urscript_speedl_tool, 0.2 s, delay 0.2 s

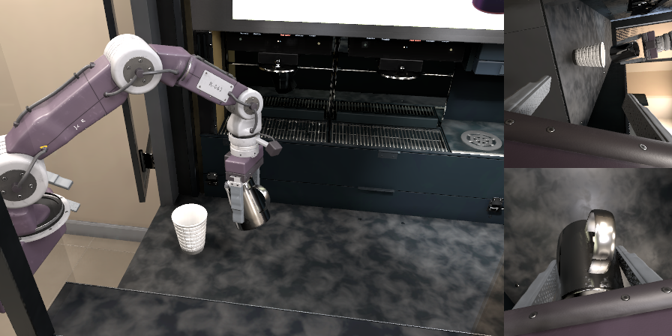R -17 685 853, 1 99 -15, -38 -13 -91, 82. L -477 721 950, 95 26 -20, 17 -91 -39, 110. Camera 857, 0 56 83, 100 1 0

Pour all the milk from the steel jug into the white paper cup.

speedl(in_tool([-0.071, -0.023, -0.011, -0.02, 0.63, -0.55]), a=5) # right
rq_move(88) # right
speedl(in_tool([0.000, 0.000, 0.000, 0.00, 0.00, 0.00]), a=5) # left
rq_move(0) # left
